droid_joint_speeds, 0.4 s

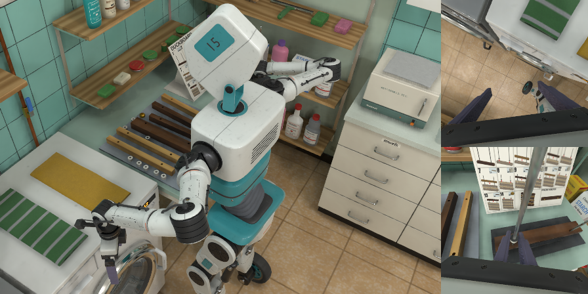R joints 90 114 -110 127 -131 42 47, 385 -522 921, 62 -17 -77, -28 -96 -1, 20. L joints 55 136 -78 130 100 -64 35, 149 517 947, 0 0 -100, 64 -77 -1, 128. Torso joints 388. Base. Camera -519 990 2254, 38 -60 -71, -82 -57 5

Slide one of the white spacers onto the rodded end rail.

[0.01, -0.13, -0.34, -0.12, -0.40, -0.21, 0.33, 1.00, 0.00, 0.00, 0.00, 0.00, 0.00, 0.00, 0.00, 0.00, 0.000, 0.000, 0.000, 0.000]
